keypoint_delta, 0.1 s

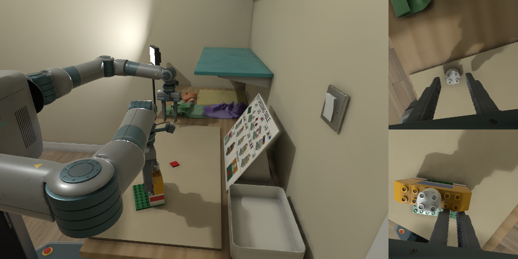R -145 518 637, 0 100 0, 32 0 -95, 14. L -129 550 1262, 0 100 0, 97 0 -25, 52. Base. Camera 1384, 1 44 90, 100 -2 0

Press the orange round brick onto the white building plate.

R500504500505500486496501513 L500500500500500500500500500 B500500500
